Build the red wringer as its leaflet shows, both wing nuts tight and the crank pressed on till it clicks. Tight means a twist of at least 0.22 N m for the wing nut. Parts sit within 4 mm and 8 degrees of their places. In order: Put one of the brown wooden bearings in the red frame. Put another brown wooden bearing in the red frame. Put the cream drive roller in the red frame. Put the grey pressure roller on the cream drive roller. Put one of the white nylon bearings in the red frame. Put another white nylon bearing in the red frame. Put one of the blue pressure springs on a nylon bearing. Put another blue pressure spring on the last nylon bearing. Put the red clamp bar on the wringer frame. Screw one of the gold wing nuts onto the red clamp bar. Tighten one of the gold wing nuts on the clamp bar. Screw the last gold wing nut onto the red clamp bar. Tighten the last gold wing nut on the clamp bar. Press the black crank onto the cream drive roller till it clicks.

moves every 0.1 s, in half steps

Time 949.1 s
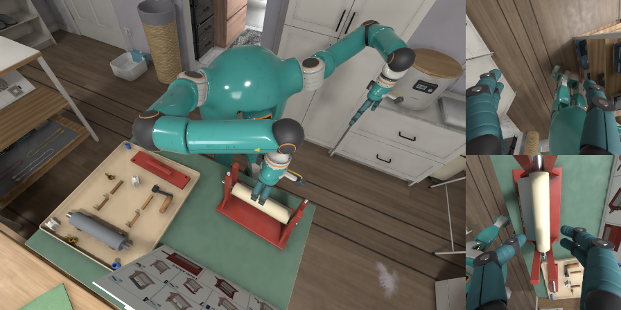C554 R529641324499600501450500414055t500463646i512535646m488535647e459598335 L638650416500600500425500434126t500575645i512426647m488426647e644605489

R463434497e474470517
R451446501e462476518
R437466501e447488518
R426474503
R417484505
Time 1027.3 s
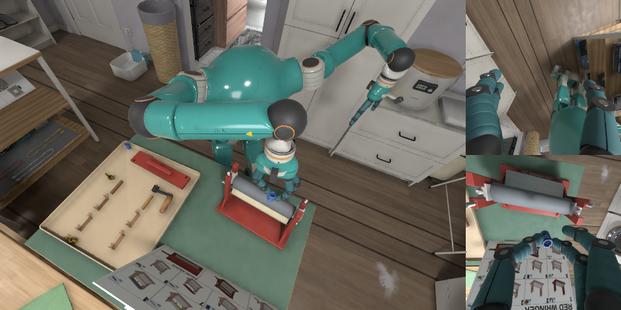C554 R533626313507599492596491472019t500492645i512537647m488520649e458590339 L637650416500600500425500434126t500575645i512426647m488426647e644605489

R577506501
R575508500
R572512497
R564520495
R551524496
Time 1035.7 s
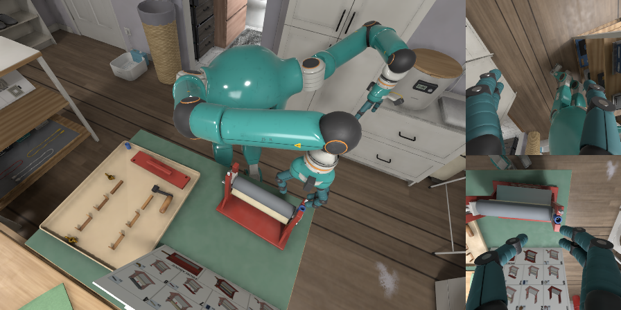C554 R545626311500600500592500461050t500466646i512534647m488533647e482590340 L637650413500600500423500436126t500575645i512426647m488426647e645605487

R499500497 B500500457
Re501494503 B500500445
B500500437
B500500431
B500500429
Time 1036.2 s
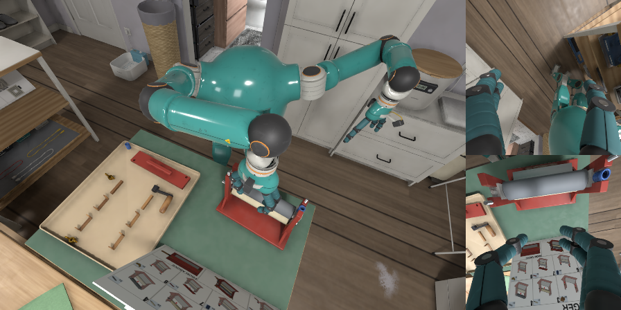C554 R514626308500600500581500441050t500466646i512534647m488533647e461590351 L626650387500600500411500455126t500575645i512426647m488426647e651605459

B500500432
B500500436
B500500444
B500500456
B500500470
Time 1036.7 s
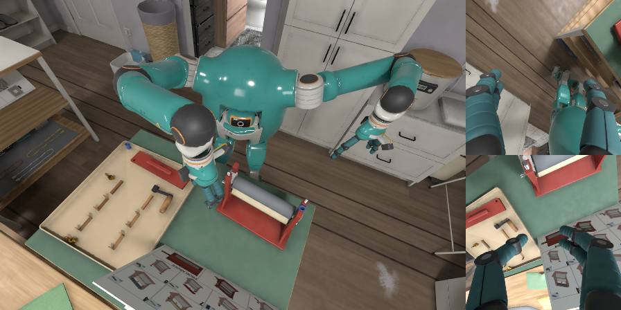C554 R486626312500600500566500425050t500466646i512534647m488533647e441590366 L612650365500600500403500475126t500575645i512426647m488426647e651605429

B500500485
hold
hold
hold
hold
R497500501t500501500i500499500m500499500
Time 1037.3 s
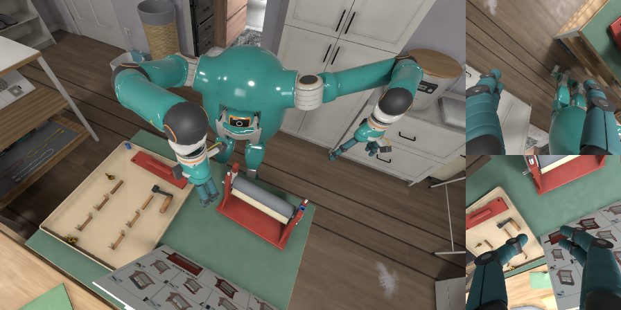C554 R484626313500600500565500424050t500466646i512534647m488533647e439590368 L611650364500600500403500476126t500575645i512426647m488426647e651605425

R485506512t500509500i500491500m500491500
R472512524t500502500i500499500m500498500
R453518538t500506499i500496499m500496499
R439522548500498500500t500505500i500495500m500495500
R434524552t500505500i500495500m500495500
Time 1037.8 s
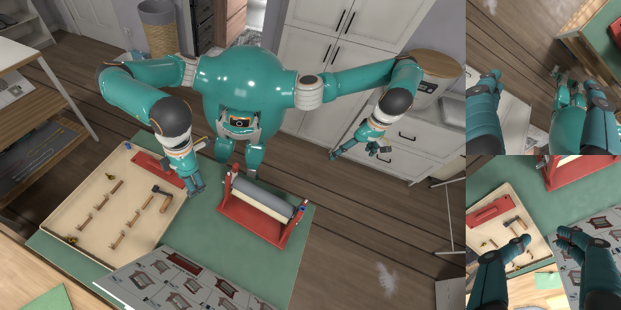C554 R474629321500600500566500425038t500473645i512528646m488527646e425592373 L611650364500600500403500476126t500575645i512426647m488426647e651605425

R435524550t500503500i500496500e423512542
R435526550503498499500i500499500m500499500e428506550
R434526552t500505498i500497499m500497499e431510552
R435524550500498500500t500501500i500499500m500499500
R435524550t500504499i500497499m500497499
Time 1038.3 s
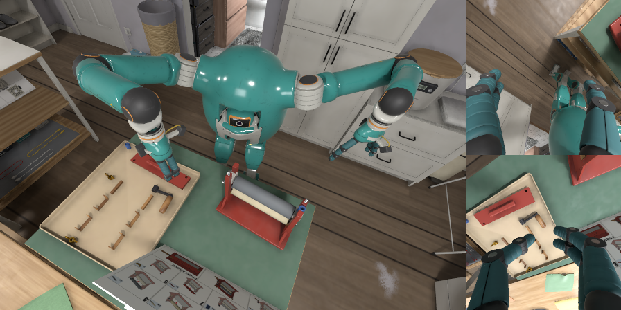C554 R456636335500600500567500426028t500478644i512524646m488523646e405595387 L611650364500600500403500476126t500575645i512426647m488426647e651605425

R435522550t500506499i500495499m500495499
R435524550t500498501i500499501m500500501
R435526550502498501500
R435528550m500502501
R435530553
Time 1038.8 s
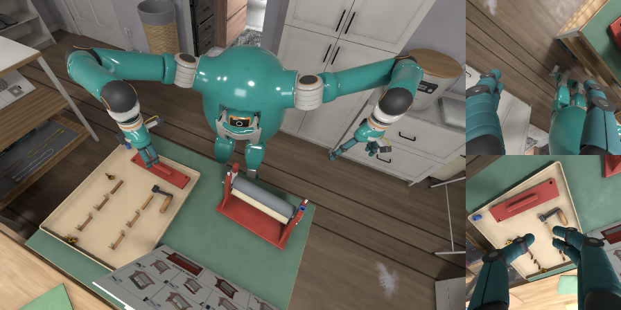C554 R438643349500600500568500426028t500477645i512522647m488522647e390600405 L611650364500600500403500476126t500575645i512426647m488426647e651605425

R439530555
R442532555
R444536554
R446538555
R446536555
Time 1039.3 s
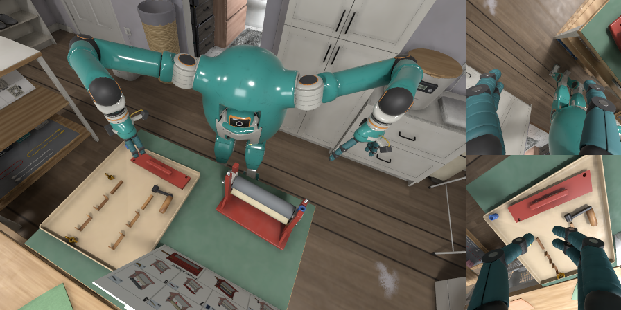C554 R422653364500600500568500426029t500476646i512523647m488522647e382603427 L611650364500600500403500476126t500575645i512426647m488426647e651605425

R445536557
R444536559
R444538559
R447538558
R450540556e513500574
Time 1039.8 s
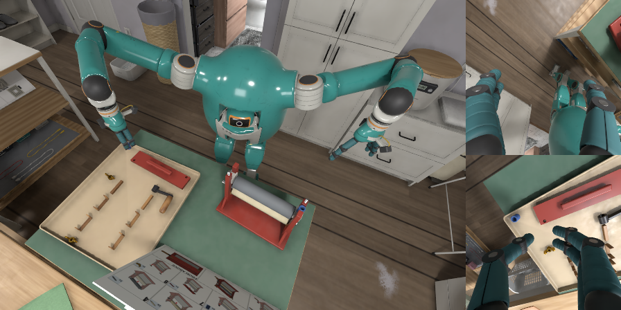C554 R406663380500600500568500426029t500476646i512523647m488522647e383602451 L611650364500600500403500476126t500575645i512426647m488426647e651605425

R453544555500498500500e515502568
R459544550
R464542543
R473534533
R483524522
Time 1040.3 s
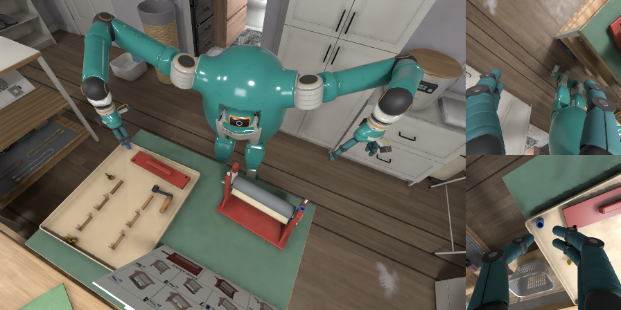C554 R396675392500600500568500427029t500476646i512523647m488522647e386602465 L611650364500600500403500476126t500575645i512426647m488426647e651605425

R492514512
hold
hold
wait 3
R501502498
R501506498
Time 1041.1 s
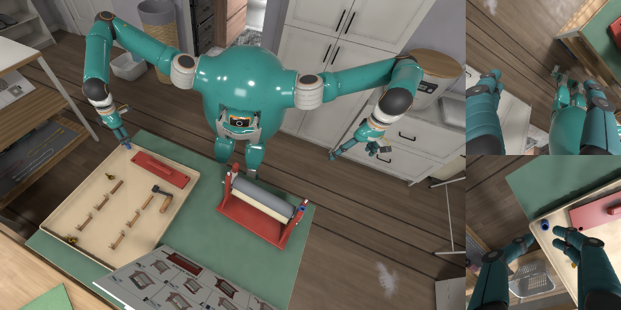C554 R395676393500600500568500427029t500476646i512523647m488522647e387602466 L611650364500600500403500476126t500575645i512426647m488426647e651605425

R501510498
R501512498
R501512498
R501510498
R501510498
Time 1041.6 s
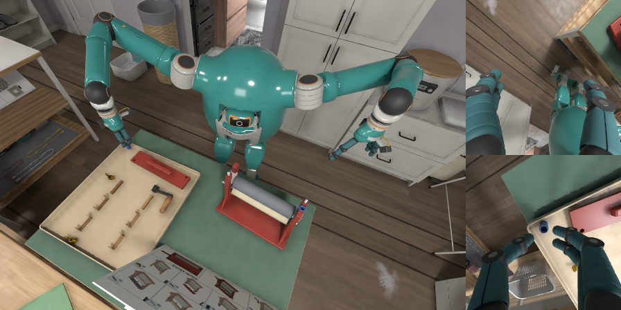C554 R395679393500600500568500427029t500476646i512523647m488522647e386602465 L611650364500600500403500476126t500575645i512426647m488426647e651605425

R501512498500498500500
R501512498
R500512500
R500512500
R500512500
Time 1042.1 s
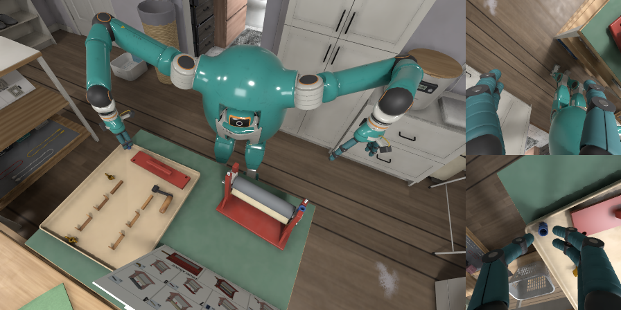C554 R395683393500600500569500427029t500476646i512523647m488522647e386602464 L611650364500600500403500476126t500575645i512426647m488426647e651605425

R500510500
R500510500
R500510500
R500508500
R500506500
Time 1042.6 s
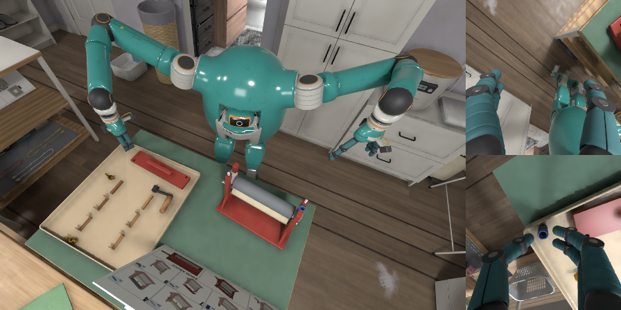C554 R395685393500600500569500428029t500476646i512523647m488522647e386602463 L611650364500600500403500476126t500575645i512426647m488426647e651605425

hold
hold
hold
Rt500505501i500497501m500505500
hold
Rt500505500i500497501m500505500
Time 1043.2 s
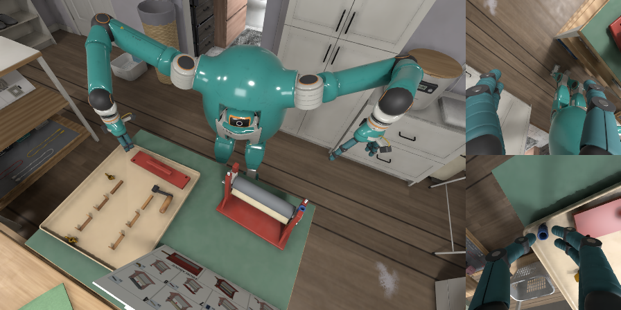C554 R395686393500600500569500428026t500480646i512521648m488526647e386602463 L611650364500600500403500476126t500575645i512426647m488426647e651605425

Rt500506499i500497500m500506500
Rt500505499i500496500m500506500
Ri500496500m500506500
Ri500496500m500506500
Ri500495500m500506500
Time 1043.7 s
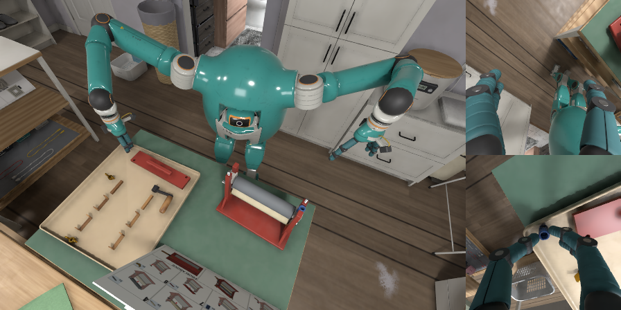C554 R395686393500600500569500428023t500485645i512516648m488534647e386602463 L611650364500600500403500476126t500575645i512426647m488426647e651605425

Rt500501500i500495499
Ri500494499
Rt500503500
hold
Rt500505499
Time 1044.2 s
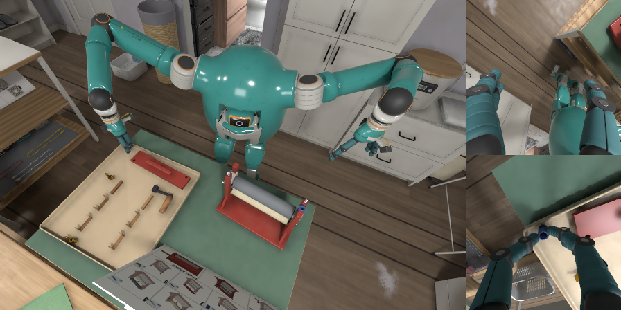C554 R395686393500600500569500428023t500485646i512514648m488537647e386602463 L611650364500600500403500476126t500575645i512426647m488426647e651605425

R500496500t500506498
R500492500
R500488500
R502486501
R501484498
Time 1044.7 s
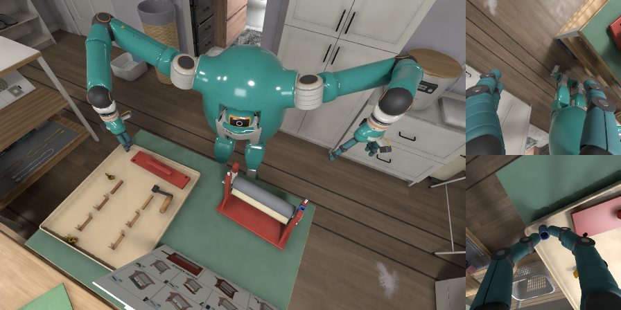C554 R395683393500600500569500427022t500487646i512515649m488537647e386602464 L611650364500600500403500476126t500575645i512426647m488426647e651605425

R501484498
R500484500
R499484502
R499484502
R500486500
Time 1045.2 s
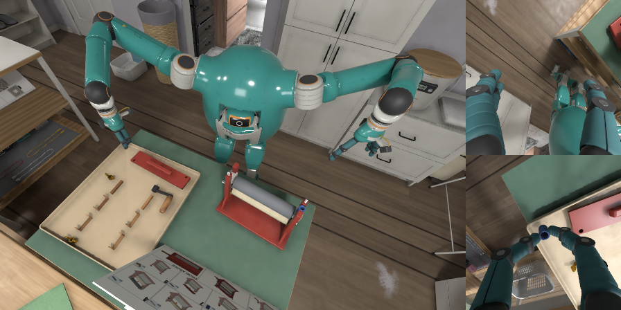C554 R395678393500600500569500428022t500487646i512515649m488537647e387601465 L611650364500600500403500476126t500575645i512426647m488426647e651605425

R498488499
R500492500
R500496500
hold
hold
hold
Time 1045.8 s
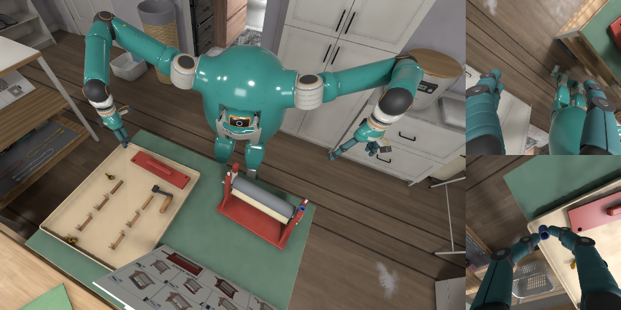C554 R395677393500600500569500428022t500487646i512515649m488537647e387601465 L611650364500600500403500476126t500575645i512426647m488426647e651605425

R507488493
R517472485
R526454479e492510483
R535444473
R542444470
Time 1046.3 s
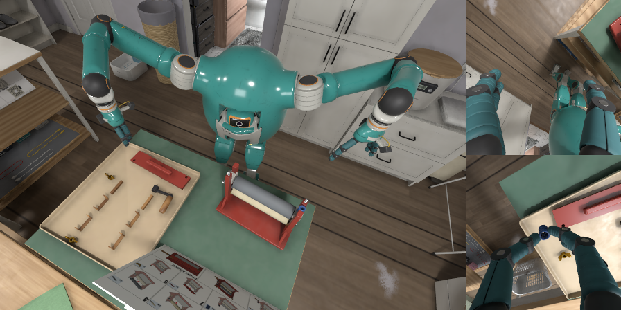C554 R402666388500600500569500428022t500487646i512515649m488537647e385603462 L611650364500600500403500476126t500575645i512426647m488426647e651605425

R546450471
R552456470
R557462469
R560464468
R562466469
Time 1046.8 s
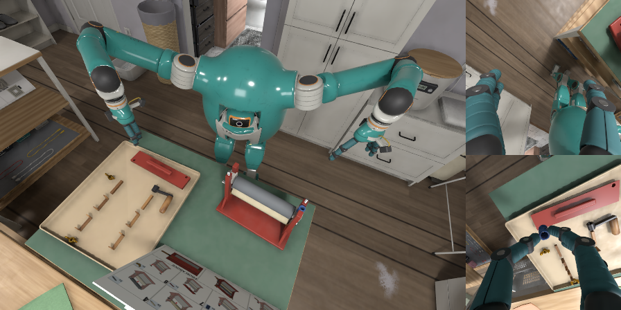C554 R417655379500600500569500428022t500487646i512515649m488537647e382602447 L611650364500600500403500476126t500575645i512426647m488426647e651605425

R562468469
R563468468
R563468468e508486423
R561468466e511484426
R563468468
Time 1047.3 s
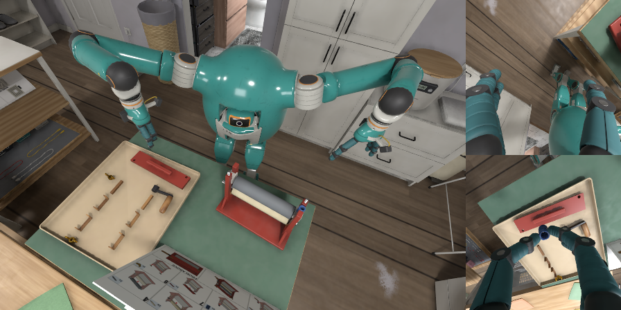C554 R435646370500600500569500427022t500487646i512515649m488537647e383600426 L611650364500600500403500476126t500575645i512426647m488426647e651605425

R562470469
R562468469
R562466469
R562466469
R562468469e540474440
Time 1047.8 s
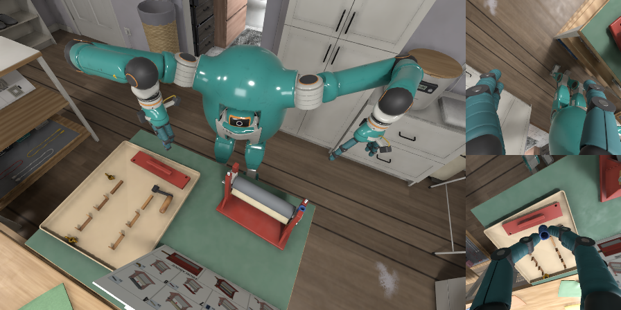C554 R452637362500600500569500427022t500487646i512515649m488537647e391596406 L611650364500600500403500476126t500575645i512426647m488426647e651605425

R563468468e543474442
R563470468
R564474469
R566480470
R568484471
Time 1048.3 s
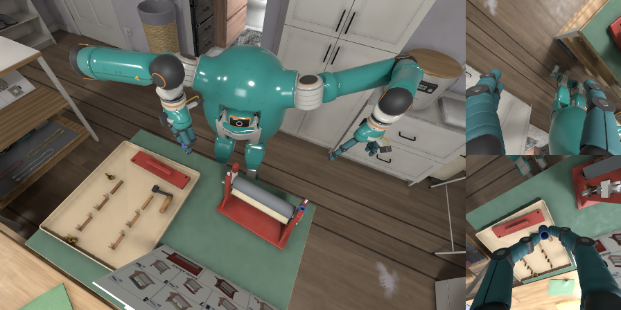C554 R470630353500600500569500428022t500487646i512515649m488537647e405590390 L611650364500600500403500476126t500575645i512426647m488426647e651605425

R571488470
R569492472e558484460
R569494472e562484462
R571492473e563488463
R572494471e563490468
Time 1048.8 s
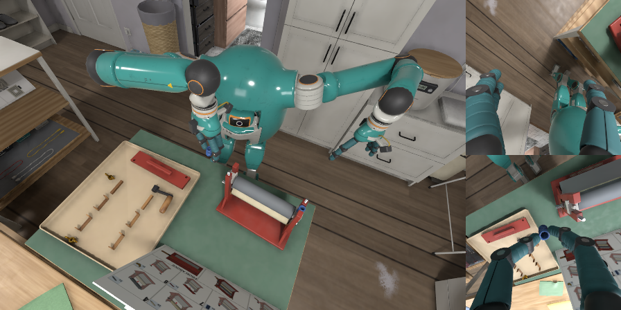C554 R489627346500600500569501428022t500487646i512515649m488537647e422586378 L611650364500600500403500476126t500575645i512426647m488426647e651605425

R570502468
R566508467
R555516472
R543522476
R524526485
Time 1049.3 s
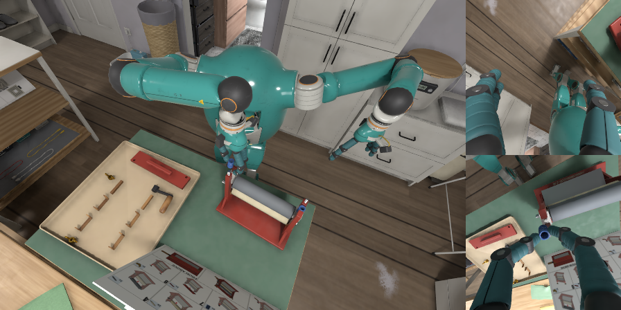C554 R505631338500600500569501428022t500487646i512515649m488537647e438587370 L611650364500600500403500476126t500575645i512426647m488426647e651605425

R509524494
R501514498
R500504500
hold
R500500500
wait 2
R500500500499500497500
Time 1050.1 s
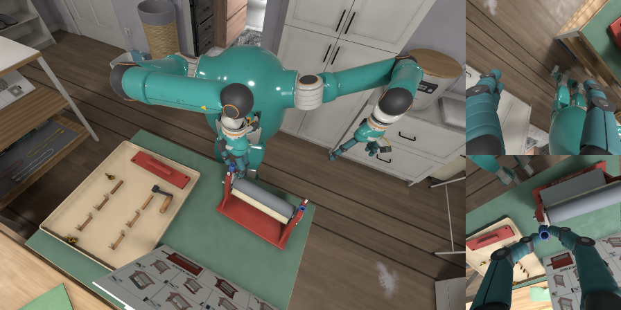C554 R505634338500600500569500428022t500487646i512515649m488537647e438589369 L611650364500600500403500476126t500575645i512426647m488426647e651605425

R499500502498500496500
R498502503497500493500
R499502504497500491500
R499504504495500489500
R499506502496500492500
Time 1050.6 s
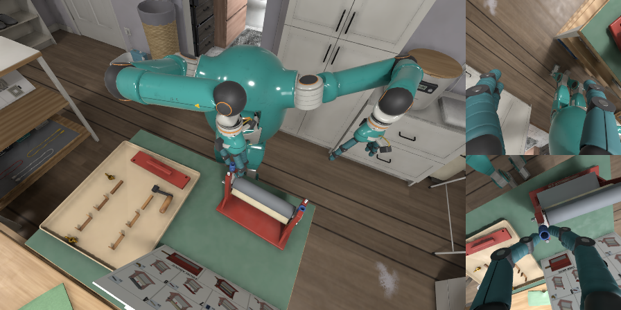C554 R505634338507600497569493428022t500487646i512515649m488537647e434590370 L611650364500600500403500476126t500575645i512426647m488426647e651605425

R499508502
R500508500
R500510500
R500510500
R500510500e499498502
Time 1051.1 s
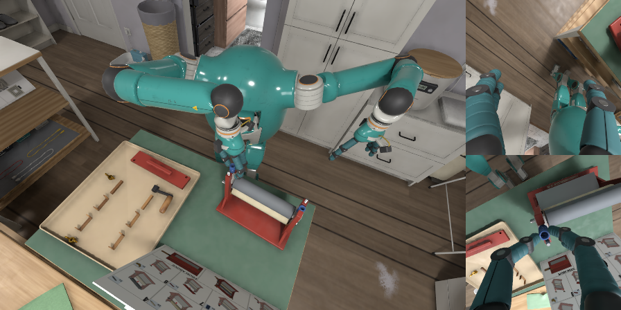C554 R505637339508600496568491428022t500487646i512515649m488537647e432592370 L611650364500600500403500476126t500575645i512426647m488426647e651605425

R500510500
R500508500
R500506500
hold
hold
